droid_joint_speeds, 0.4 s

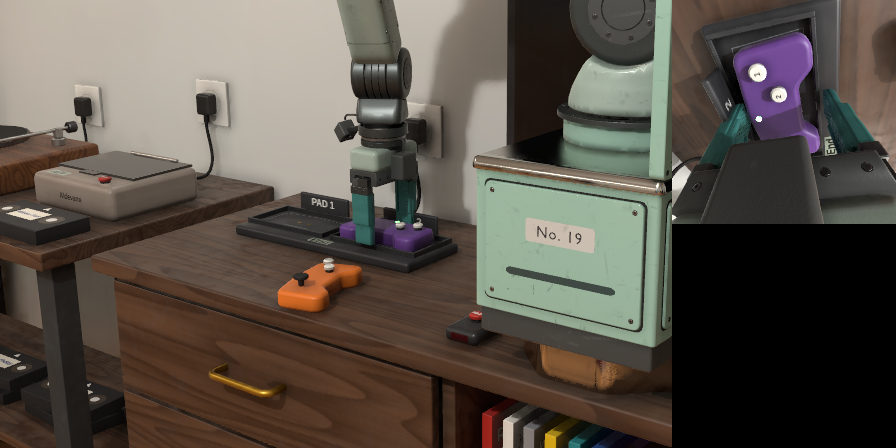R joints -10 63 -34 105 63 34 114, 447 -152 38, 0 0 -100, 0 100 0, 81. Camera -545 1039 487, 65 -71 -27, -74 -67 -4

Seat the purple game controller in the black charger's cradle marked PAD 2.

[-0.05, -0.10, -0.07, 0.06, -0.07, 0.06, 0.05, 0.13]
